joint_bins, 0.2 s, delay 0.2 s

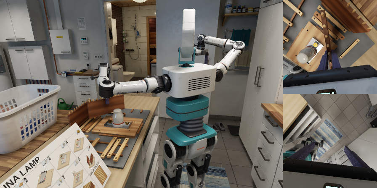R joints -7 122 33 104 -53 102 -150, 349 -369 319, 0 0 -100, 0 -100 0, 128. L joints 49 94 -35 107 -83 103 -65, 339 496 164, 0 1 -100, 98 18 1, 14. Torso joints 408. Base. Camera -895 761 647, 86 -38 -33, -42 -91 -3

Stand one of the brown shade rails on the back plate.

128 128 128 128 128 128 128 255 131 137 127 154 138 123 71 0 128 128 128 128
